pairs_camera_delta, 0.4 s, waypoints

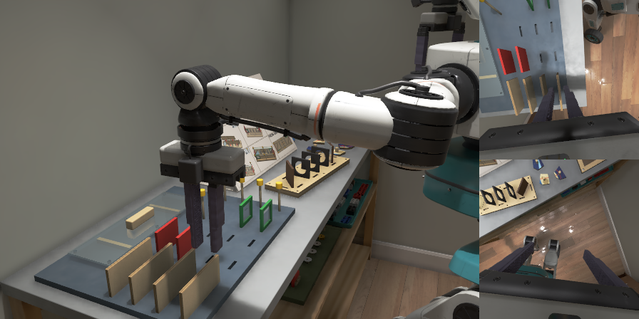R 557 -243 1204, 2 94 33, 88 -18 45, 128. L -55 137 713, 2 94 34, 91 12 -40, 25. Base. Camera 483, -2 -94 -34

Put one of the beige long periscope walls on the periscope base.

R: position x=+0 y=+0 z=+0 | L: position x=-6 y=+23 z=-2 rotation rx=-0.7 ry=+1.5 rz=+0.6 grip=-2 | base forward=+0 left=+0 turn_left=+0.0
